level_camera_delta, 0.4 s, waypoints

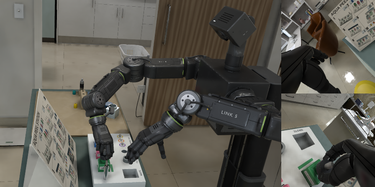R -54 732 1106, 0 100 0, 53 0 -85, 26, tips 12 19 104, 20 57 105, 5 58 105, -9 36 47, -19 35 43. L 78 547 835, 0 100 0, 98 0 22, 81, tips 13 10 103, 18 -89 104, 3 -90 105, -11 -90 102, -24 -88 86. Base. Camera 836, 4 39 92, 99 -11 0

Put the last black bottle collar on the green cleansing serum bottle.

R501503500500500500485t501519494i499491498m500490496r500500500l500500500 L500500500 B500500500
